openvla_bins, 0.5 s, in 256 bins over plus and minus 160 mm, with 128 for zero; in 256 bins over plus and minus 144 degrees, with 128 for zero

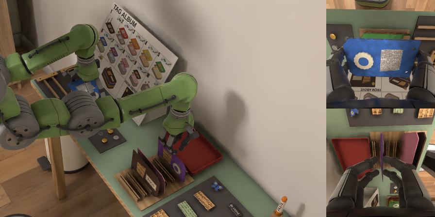R 38 119 1485, -8 71 69, -80 36 -47, 8, tips 19 -12 146, 18 12 146, -18 12 146, -18 -11 146. L -270 -57 1676, -6 71 70, -58 -59 55, 126, tips 18 82 141, 18 -83 141, -18 -83 141, -18 83 140. Base. Camera 1239, 8 -71 -70

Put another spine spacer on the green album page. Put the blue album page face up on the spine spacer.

128 128 128 128 128 128 16 128 128 128 128 128 128 128 128 128 128 128 128 122 138 146 128 128 129 255 128 128 128 128 127 128 128 128 128 128 128 129 128 128 128
